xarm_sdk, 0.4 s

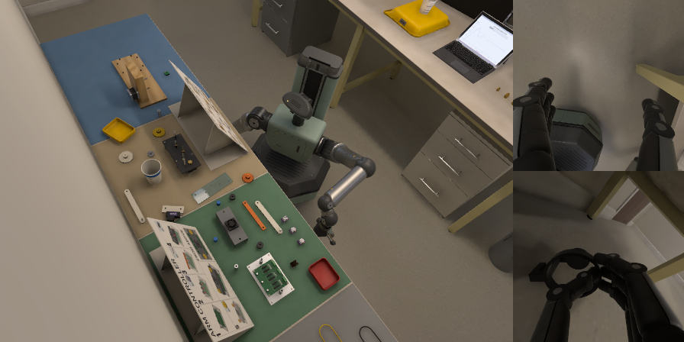R 388 -822 97, -8 -97 -25, -70 -13 70, 0, tips 0 -6 144, 23 2 145, 0 8 147, -23 4 145. L 558 364 468, 0 0 -100, 77 -63 0, 126, tips 0 76 145, 23 -74 147, 0 -74 147, -23 -74 147. Base. Camera 1374 266 2160, -51 -18 -84, -45 89 8
right.set_servo_cartesian([388.4, -821.9, 96.7, 109.7, -42.1, -18.1])
right.set_gripper_position(0)
right.move_thumb(0.0, -6.4, 143.9)
right.move_index(23.0, 2.3, 145.2)
right.move_middle(0.0, 8.3, 146.7)
right.move_ring(-23.0, 3.7, 144.7)
left.set_servo_cartesian([558.3, 363.5, 467.5, 179.9, 0.1, 50.8])
left.set_gripper_position(850)
left.move_thumb(0.0, 75.7, 144.9)
left.move_index(23.0, -74.1, 146.5)
left.move_middle(0.0, -74.1, 146.5)
left.move_ring(-23.0, -74.1, 146.5)
base.move(0.0, 0.0, 0.0)

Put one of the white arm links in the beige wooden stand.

right.set_servo_cartesian([374.6, -822.3, 101.1, 110.4, -43.0, -19.0])
right.move_thumb(0.0, 14.1, 131.8)
right.move_index(23.0, -7.4, 140.6)
right.move_middle(0.0, -7.5, 139.7)
right.move_ring(-23.0, -4.4, 140.6)
left.set_servo_cartesian([558.2, 363.5, 467.6, 179.9, 0.1, 50.7])
base.move(0.1, 0.1, 0.0)
